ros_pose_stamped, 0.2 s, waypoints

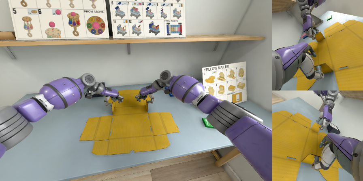R 630 -107 62, 1 6 -100, 26 96 6, 24, tips 18 22 104, 16 78 108, 6 43 74, -10 40 66. L 631 87 62, 1 -6 -100, -25 97 -6, 24, tips 18 -22 104, 16 -78 107, 6 -43 74, -10 -40 66. Base. Head -6 35. Camera 193 -9 478, 81 -8 -58, -10 -100 0
right_pose: {position: {x: 0.6304, y: -0.1070, z: 0.0620}, orientation: {x: 0.132, y: 0.991, z: 0.032, w: 0.003}}
right_gripper: {position: 0.0236}
right_thumb: {thumb_x: 0.0176, thumb_y: 0.0222, thumb_z: 0.1043}
right_index: {index_x: 0.0160, index_y: 0.0782, index_z: 0.1077}
right_middle: {middle_x: 0.0061, middle_y: 0.0434, middle_z: 0.0740}
right_ring: {ring_x: -0.0099, ring_y: 0.0400, ring_z: 0.0659}
left_pose: {position: {x: 0.6306, y: 0.0866, z: 0.0618}, orientation: {x: -0.128, y: 0.991, z: -0.031, w: 0.003}}
left_gripper: {position: 0.0237}
left_thumb: {thumb_x: 0.0181, thumb_y: -0.0220, thumb_z: 0.1044}
left_index: {index_x: 0.0162, index_y: -0.0780, index_z: 0.1074}
left_middle: {middle_x: 0.0061, middle_y: -0.0434, middle_z: 0.0743}
left_ring: {ring_x: -0.0099, ring_y: -0.0401, ring_z: 0.0661}
base: {forward: 0.0000, left: 0.0000, turn_left: 0.000}
head: {pan: -0.098, tilt: 0.619}

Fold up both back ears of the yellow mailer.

right_pose: {position: {x: 0.6321, y: -0.0815, z: 0.0560}, orientation: {x: 0.153, y: 0.987, z: 0.049, w: 0.007}}
right_gripper: {position: 0.0262}
right_thumb: {thumb_x: 0.0176, thumb_y: 0.0182, thumb_z: 0.1053}
right_index: {index_x: 0.0158, index_y: 0.0787, index_z: 0.1079}
right_middle: {middle_x: 0.0062, middle_y: 0.0433, middle_z: 0.0733}
right_ring: {ring_x: -0.0099, ring_y: 0.0406, ring_z: 0.0655}
left_pose: {position: {x: 0.6324, y: 0.0608, z: 0.0559}, orientation: {x: -0.150, y: 0.987, z: -0.050, w: 0.008}}
left_gripper: {position: 0.0264}
left_thumb: {thumb_x: 0.0171, thumb_y: -0.0180, thumb_z: 0.1054}
left_index: {index_x: 0.0163, index_y: -0.0781, index_z: 0.1073}
left_middle: {middle_x: 0.0061, middle_y: -0.0434, middle_z: 0.0748}
left_ring: {ring_x: -0.0099, ring_y: -0.0401, ring_z: 0.0664}
base: {forward: 0.0001, left: 0.0002, turn_left: 0.000}
